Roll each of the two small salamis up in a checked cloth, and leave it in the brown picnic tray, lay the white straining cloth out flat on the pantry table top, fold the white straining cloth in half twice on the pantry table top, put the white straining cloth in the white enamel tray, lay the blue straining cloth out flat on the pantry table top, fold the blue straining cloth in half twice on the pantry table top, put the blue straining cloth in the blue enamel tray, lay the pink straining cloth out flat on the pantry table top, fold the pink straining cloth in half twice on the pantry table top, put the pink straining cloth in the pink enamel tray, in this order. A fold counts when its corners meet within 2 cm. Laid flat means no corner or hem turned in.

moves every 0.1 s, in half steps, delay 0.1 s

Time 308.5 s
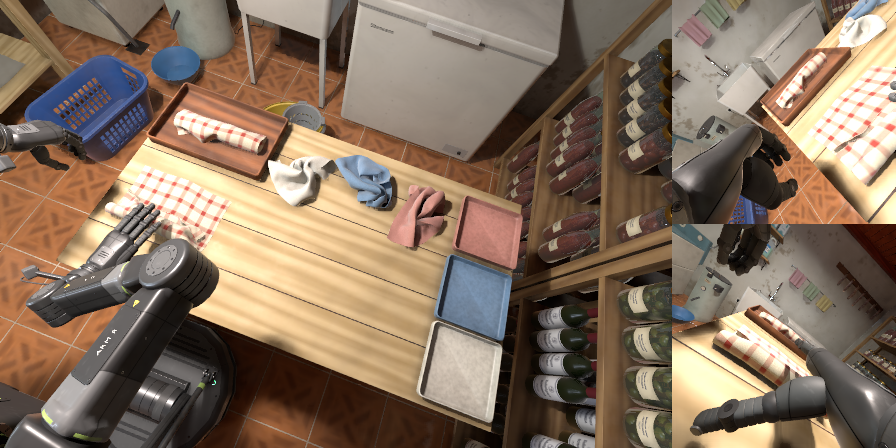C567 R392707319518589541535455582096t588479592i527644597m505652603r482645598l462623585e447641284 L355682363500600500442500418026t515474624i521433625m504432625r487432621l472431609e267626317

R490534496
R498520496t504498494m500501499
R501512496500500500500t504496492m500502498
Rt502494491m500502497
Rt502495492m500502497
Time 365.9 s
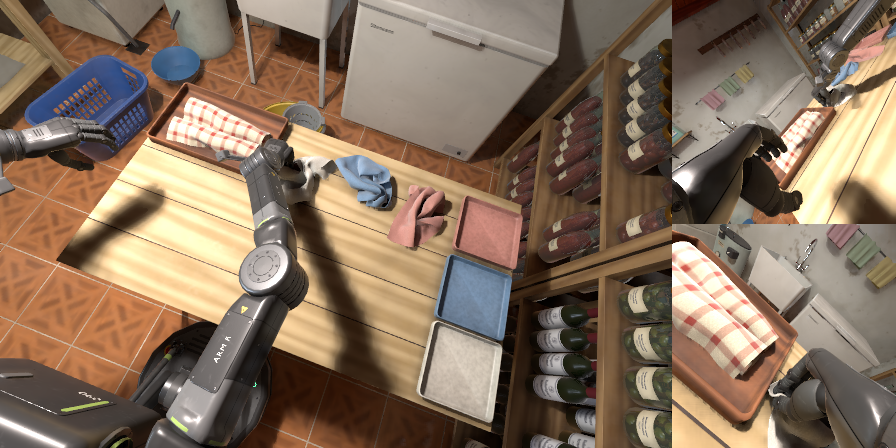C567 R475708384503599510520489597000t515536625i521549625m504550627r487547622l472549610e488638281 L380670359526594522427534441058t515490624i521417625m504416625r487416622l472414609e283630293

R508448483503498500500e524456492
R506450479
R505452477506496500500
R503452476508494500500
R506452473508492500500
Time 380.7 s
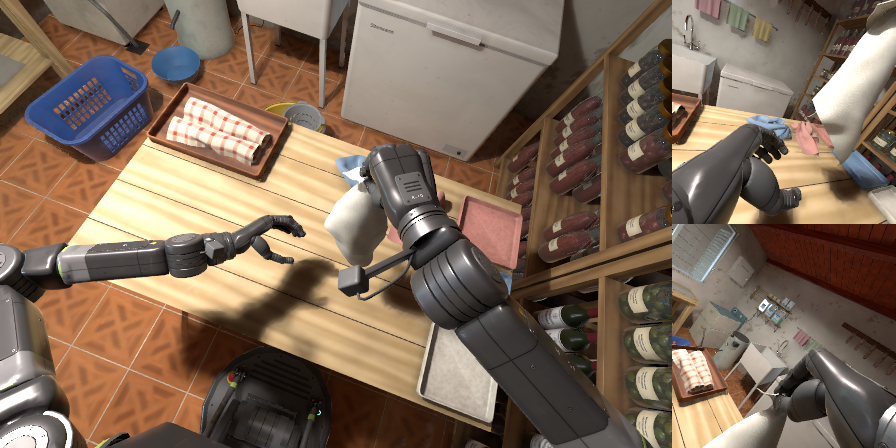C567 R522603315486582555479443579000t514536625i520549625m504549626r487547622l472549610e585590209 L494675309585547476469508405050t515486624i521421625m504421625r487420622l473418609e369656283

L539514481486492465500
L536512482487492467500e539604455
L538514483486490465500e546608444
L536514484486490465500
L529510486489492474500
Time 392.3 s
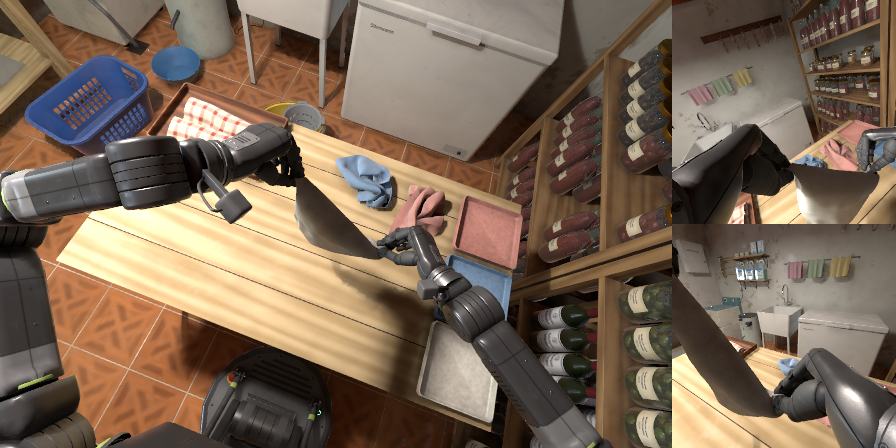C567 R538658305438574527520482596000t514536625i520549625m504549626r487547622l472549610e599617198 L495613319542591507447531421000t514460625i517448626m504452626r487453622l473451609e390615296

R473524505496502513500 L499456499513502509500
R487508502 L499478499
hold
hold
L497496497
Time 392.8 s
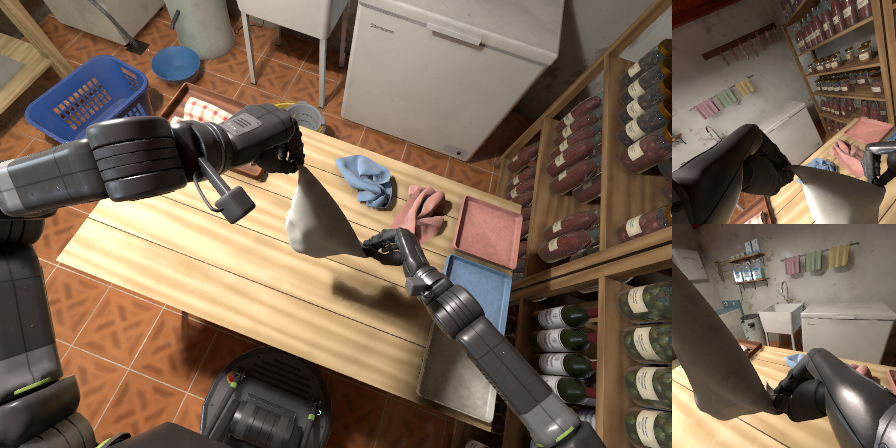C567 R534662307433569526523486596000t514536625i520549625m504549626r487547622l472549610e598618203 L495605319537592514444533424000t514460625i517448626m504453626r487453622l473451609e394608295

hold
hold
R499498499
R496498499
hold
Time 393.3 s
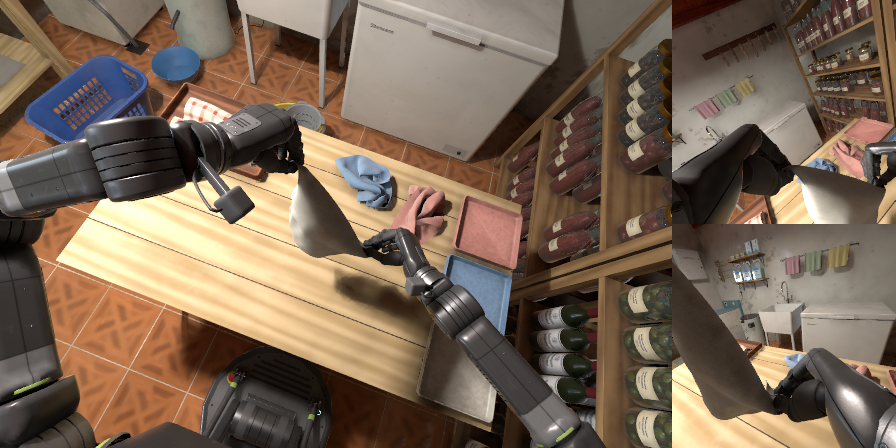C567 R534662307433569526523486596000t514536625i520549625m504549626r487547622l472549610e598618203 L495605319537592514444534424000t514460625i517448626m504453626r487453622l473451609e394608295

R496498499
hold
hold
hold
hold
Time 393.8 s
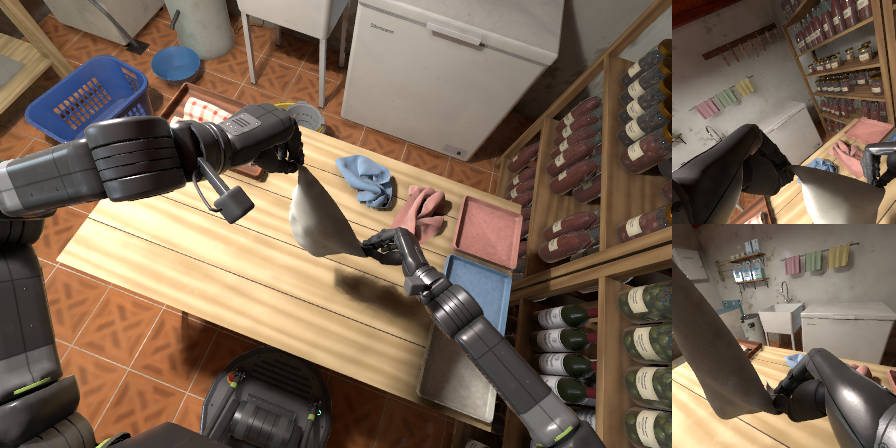C567 R533662307433569526523486596000t514536625i520549625m504549626r487547622l472549610e598618203 L495605319537592514444534424000t514460625i517448626m504453626r487453622l473451609e394608295

hold
hold
hold
hold
hold
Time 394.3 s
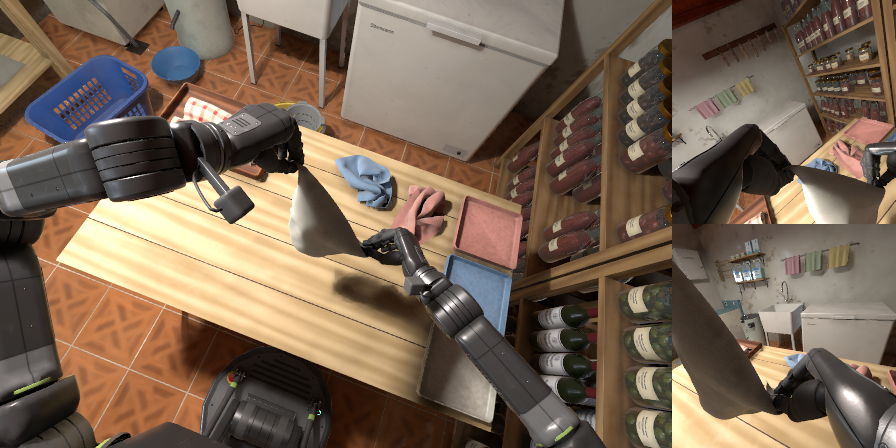C567 R533662307433569526523486596000t514536625i520549625m504549626r487547622l472549610e598618203 L495605319537592514444534424000t514460625i517448626m504453626r487453622l473451609e394608295

hold
hold
hold
hold
hold
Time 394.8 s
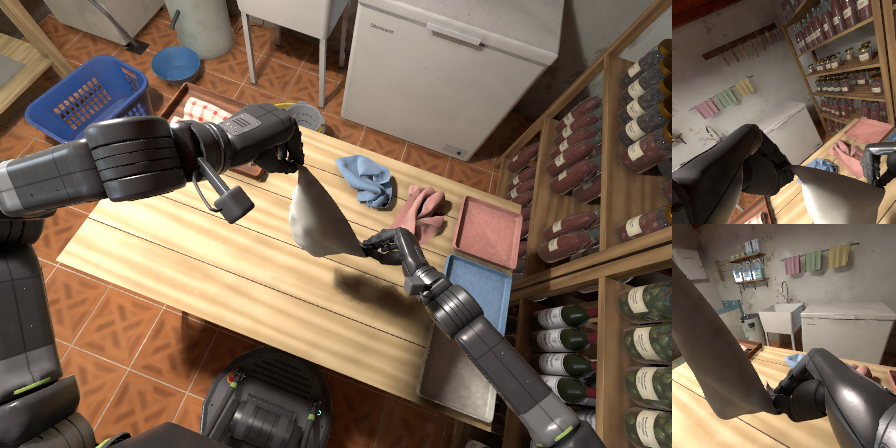C567 R533662307433569526523486596000t514536625i520549625m504549626r487547622l472549610e598618203 L495605319537592514444534424000t514460625i517448626m504453626r487453622l473451609e394608295

hold
hold
hold
hold
hold
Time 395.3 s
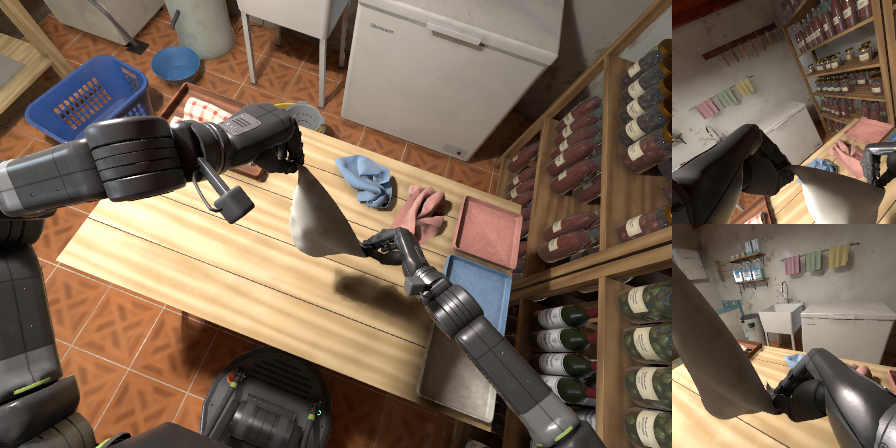C567 R533662307433569526523486596000t514536625i520549625m504549626r487547622l472549610e598618203 L495605319537592514444534424000t514460625i517448626m504453626r487453622l473451609e394608295

hold
hold
hold
hold
hold
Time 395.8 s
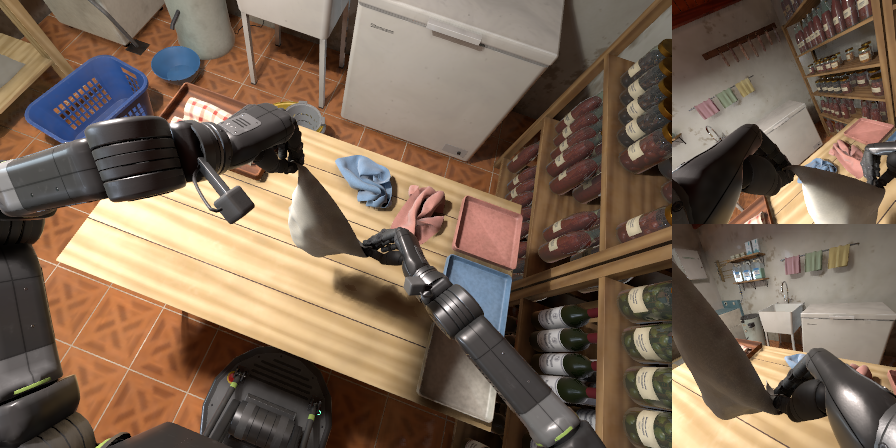C567 R533662307433569526523486596000t514536625i520549625m504549626r487547622l472549610e598618203 L495605319537592514444534424000t514460625i517448626m504453626r487453622l473451609e394608295

hold
hold
hold
hold
hold
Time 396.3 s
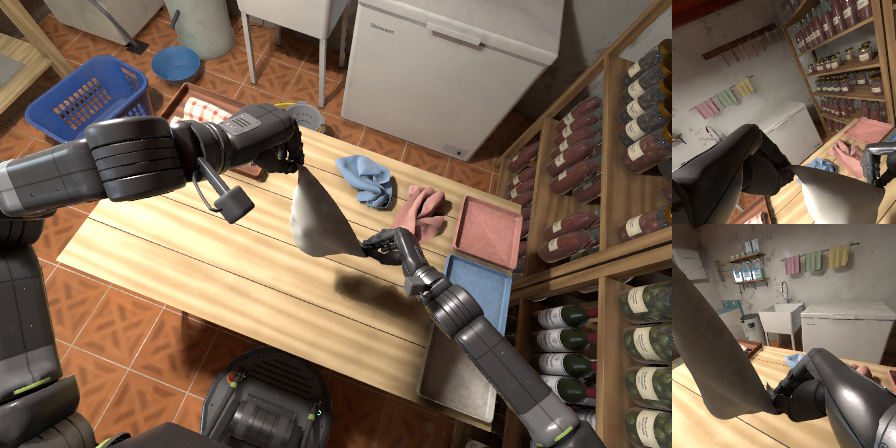C567 R533662307433569526523486596000t514536625i520549625m504549626r487547622l472549610e598618203 L495605319537592514444534424000t514460625i517448626m504453626r487453622l473451609e394608295

hold
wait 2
Rt504526490m501492496
Rt503515494i501497498m500501498r499508501l498507501
Rt502495499i502515502m500513500r499521502l498517501
Rt501481499i501525501m500524500r499528500l500528500
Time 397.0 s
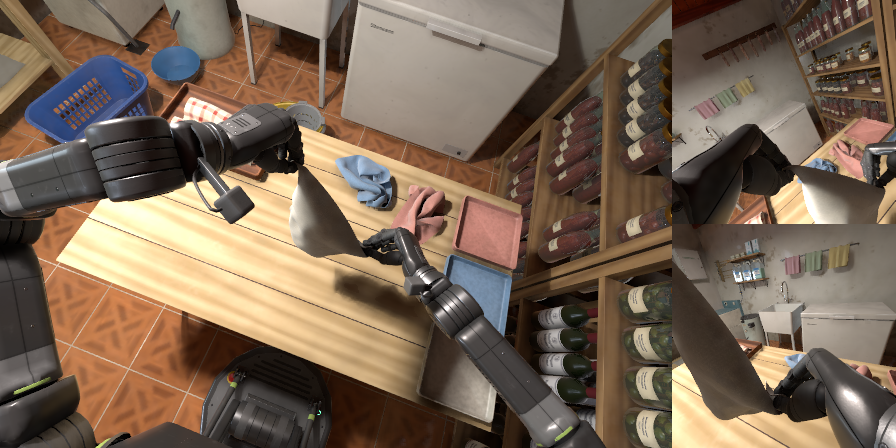C567 R533662307433569526523486596000t514536625i520549625m504550626r487548622l472551610e598618203 L495605319537592514444534424000t514460625i517448626m504453626r487453622l473451609e394608295

Rt500476500i500527499m500526499r500519499
Rm500517499r502508498
Rt500493500i500508499r501507499l502506499
Ri500502500
hold
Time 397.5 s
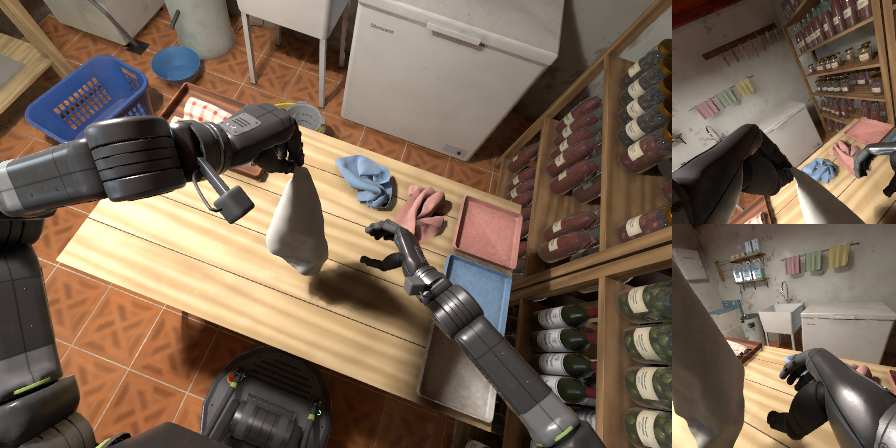C567 R533662307433569526523486596048t515515624i521578625m504578625r488574622l472579610e598618203 L495605319537592514444534424000t514460625i517448626m504452626r487453622l473451609e394608295

Rr500501500
hold
hold
hold
R505496486502500504500
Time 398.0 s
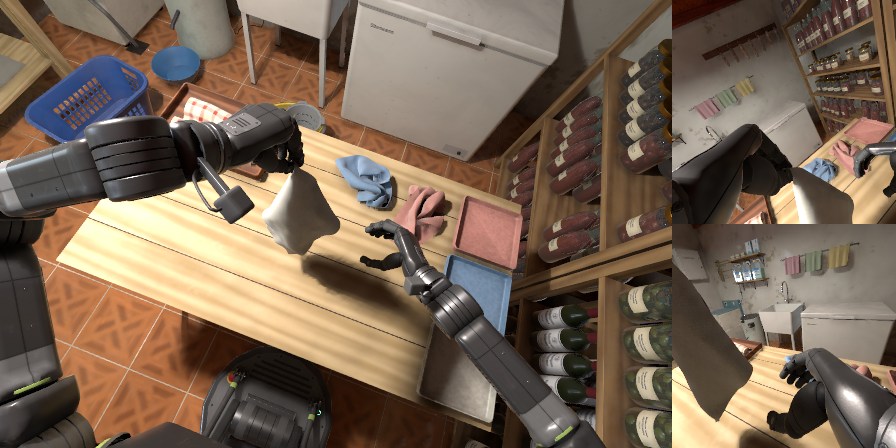C567 R533662307433569526523486596048t515515624i521579625m504578625r487579622l473580609e598618203 L495605319537592514444534424000t514460625i517448626m504452626r487453622l473451609e394608295

R516494471500502508500
R527492456500502511500
R531492449502500515500
R532492445502498515500
R531492449502500515500
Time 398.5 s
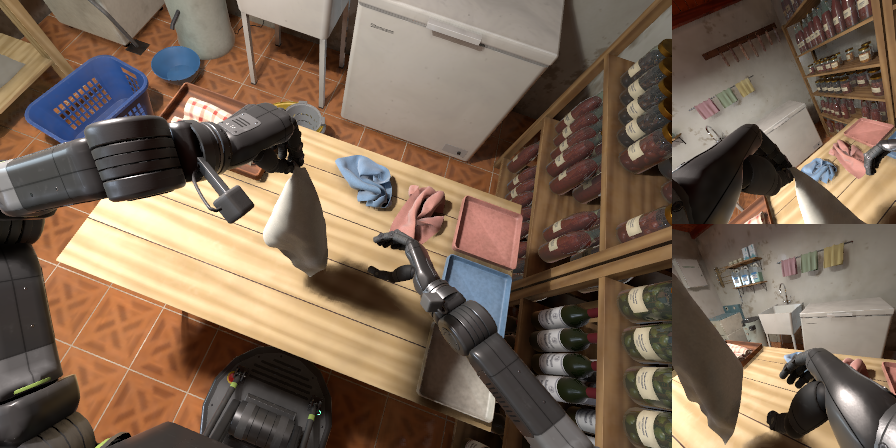C567 R538661299428564527525487596048t515515624i521579625m504578625r487579622l473580609e600621193 L495605319537592514444534424000t514460625i517448626m504452626r487453622l473451609e394608295

R522492458502500513500
R513494471500500508500
R505496486
hold
hold
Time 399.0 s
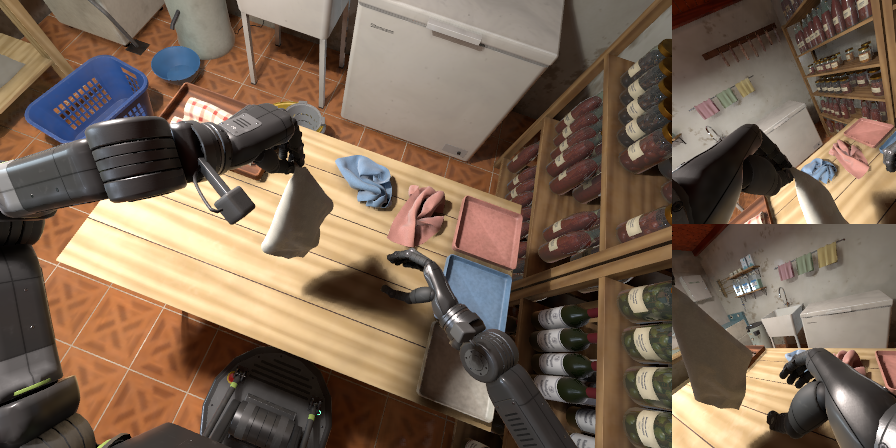C567 R544659290422557528526488596048t515515624i521579625m504578625r487579622l473580609e602628181 L495605319537592514444534424000t514460625i517448626m504452626r487453622l473451609e394608295

hold
hold
hold
hold
R496498499
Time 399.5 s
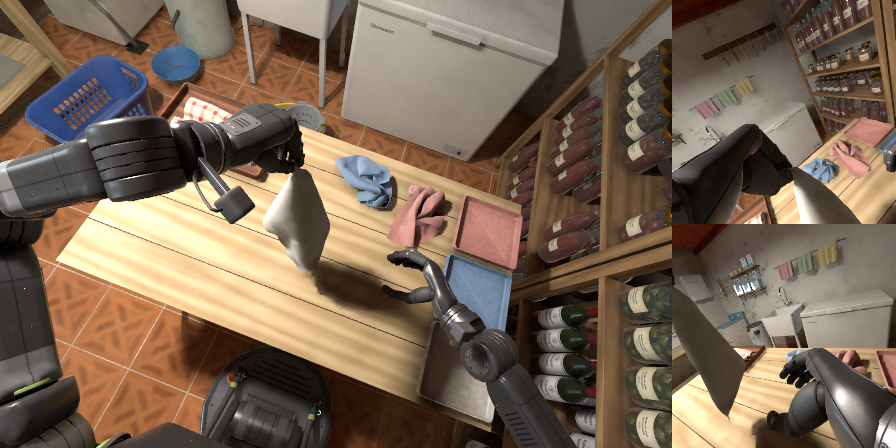C567 R544660290422557528526488596048t515515624i521579625m504578625r487579622l473580609e602628181 L495605319537592514444534424000t514460625i517448626m504452626r487453622l473451609e394608295

hold
hold
hold
hold
hold
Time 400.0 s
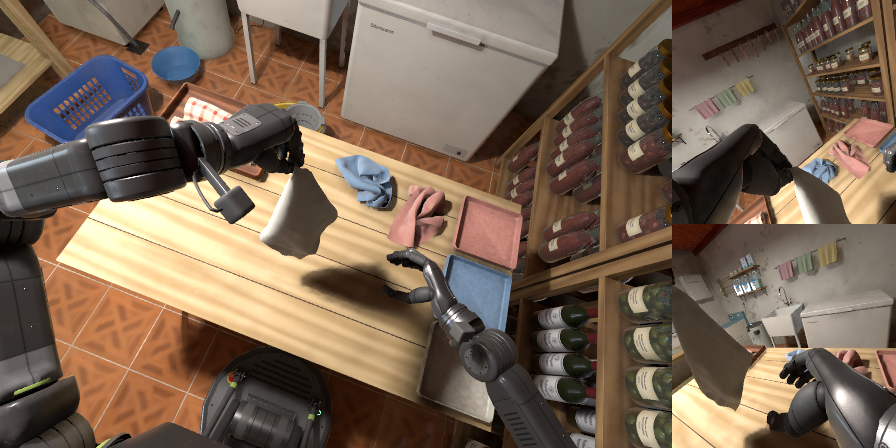C567 R543660290422557528526488596048t515515624i521579625m504578625r487579622l473580609e602628181 L495605319537592514444534424000t514460625i517448626m504452626r487453622l473451609e394608295

hold
hold
hold
hold
hold
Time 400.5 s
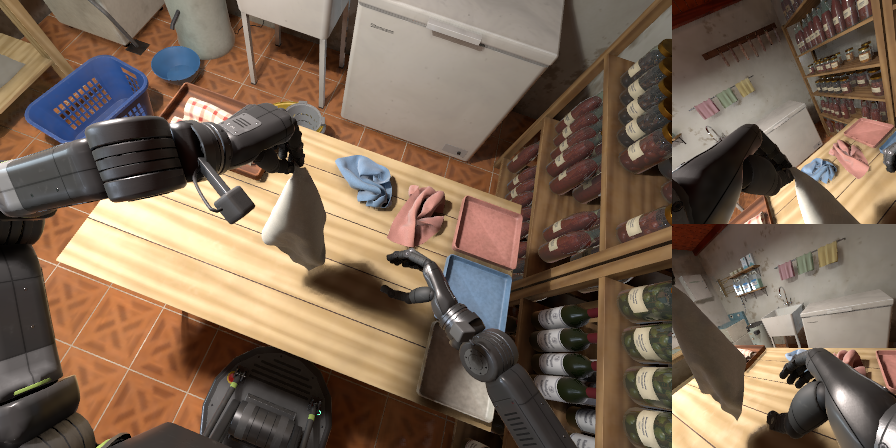C567 R543660290422557528526488596048t515515624i521579625m504578625r487579622l473580609e602628181 L495605319537592514444534424000t514460625i517448626m504452626r487453622l473451609e394608295

hold
hold
hold
hold
hold
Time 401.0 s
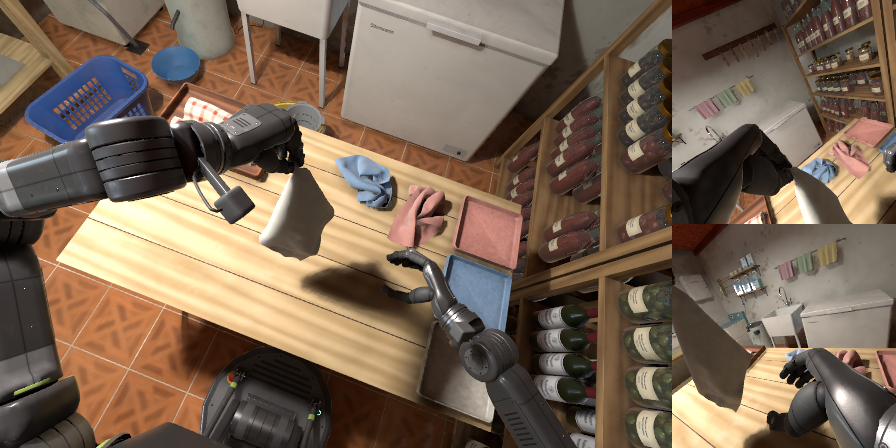C567 R543660290422557528526488596048t515515624i521579625m504578625r487579622l473580609e602628181 L495605319537592514444534424000t514460625i517448626m504452626r487453622l473451609e394608295

hold
hold
hold
hold
hold
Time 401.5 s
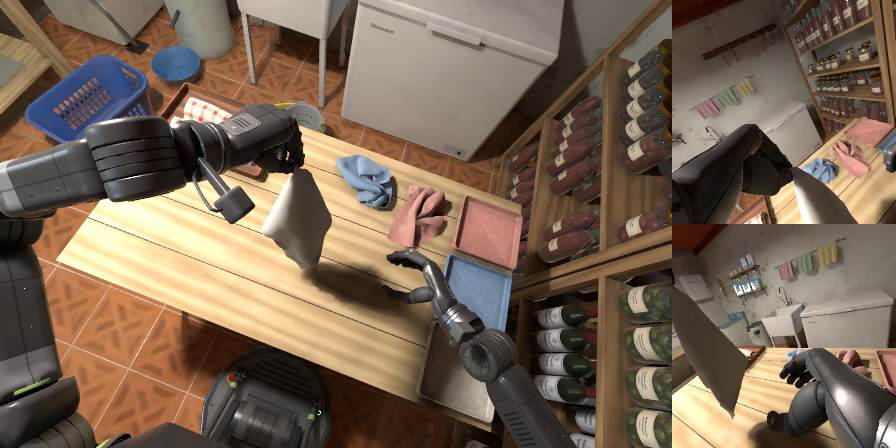C567 R543660290422557528526488596048t515515624i521579625m504578625r487579622l473580609e602628181 L495605319537592514444534424000t514460625i517448626m504452626r487453622l473451609e394608295

hold
hold
hold
hold
hold
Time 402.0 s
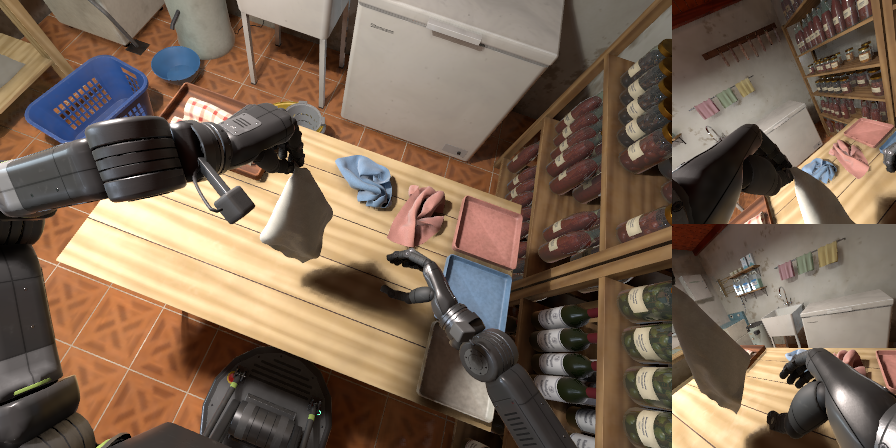C567 R543660290422557528526488596048t515515624i521579625m504578625r487579622l473580609e602628181 L495605319537592514444534424000t514460625i517448626m504452626r487453622l473451609e394608295

hold
hold
hold
hold
hold
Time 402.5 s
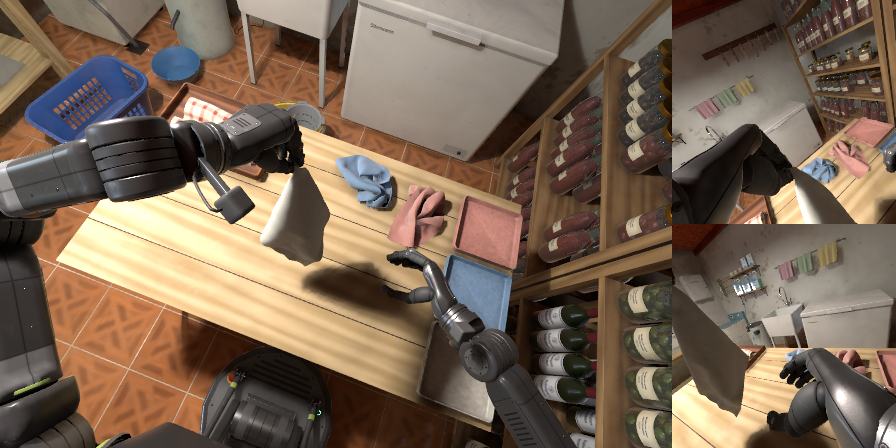C567 R543660290422557528526488596048t515515624i521579625m504578625r487579622l473580609e602628181 L495605319537592514444534424000t514460625i517448626m504452626r487453622l473451609e394608295

hold
hold
hold
hold
hold
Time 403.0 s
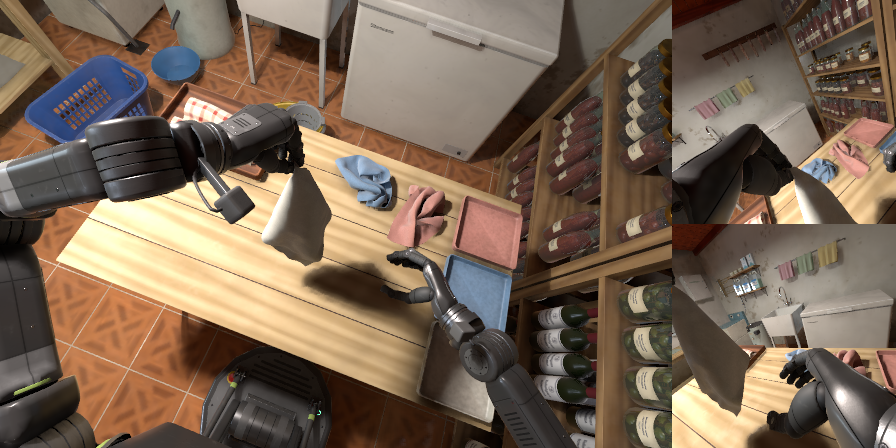C567 R543660290422557528526488596048t515515624i521579625m504578625r487579622l473580609e602628181 L495605319537592514444534424000t514460625i517448626m504452626r487453622l473451609e394608295

hold
hold
hold
hold
hold
